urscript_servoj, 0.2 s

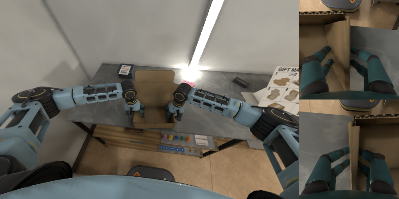R joints 65 32 -87 93 69 -79 -32, 459 -95 31, 0 3 -100, -8 100 3, 3, tips 18 -4 127, 19 15 129, -19 16 129, -19 -3 128. L joints 68 42 -90 103 71 -77 -22, 439 137 40, 0 -3 -100, -9 100 -3, 44, tips 19 9 130, 19 -51 132, -19 -49 131, -19 9 130. Torso joints 684. Base. Head 7 53. Camera 128 9 616, 60 7 -80, 12 -99 0
servoj([1.1426, 0.5524, -1.5221, 1.6230, 1.2126, -1.3873, -0.5671]) # right
rq_move(248) # right
set_thumb([0.018, -0.004, 0.127]) # right
set_index([0.019, 0.015, 0.129]) # right
set_middle([-0.019, 0.016, 0.129]) # right
set_ring([-0.019, -0.003, 0.128]) # right
servoj([1.1857, 0.7272, -1.5752, 1.7937, 1.2407, -1.3520, -0.3817]) # left
rq_move(155) # left
set_thumb([0.019, 0.009, 0.130]) # left
set_index([0.019, -0.051, 0.132]) # left
set_middle([-0.019, -0.049, 0.131]) # left
set_ring([-0.019, 0.009, 0.130]) # left
set_torso([0.684])
set_base([0.000, 0.000, 0.0000])
set_head([0.1200, 0.9201])

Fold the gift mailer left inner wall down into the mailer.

servoj([1.1433, 0.5511, -1.5222, 1.6221, 1.2133, -1.3887, -0.5678]) # right
rq_move(255) # right
set_thumb([0.017, 0.010, 0.119]) # right
set_index([0.020, -0.008, 0.118]) # right
set_middle([-0.018, -0.007, 0.118]) # right
set_ring([-0.018, 0.024, 0.109]) # right
servoj([1.1760, 0.7207, -1.5806, 1.7778, 1.2325, -1.3396, -0.3873]) # left
rq_move(255) # left
set_thumb([0.019, -0.010, 0.119]) # left
set_index([0.019, -0.013, 0.129]) # left
set_middle([-0.019, -0.009, 0.126]) # left
set_ring([-0.019, -0.020, 0.111]) # left
set_base([0.000, 0.000, -0.0002])
set_head([0.1218, 0.9198])
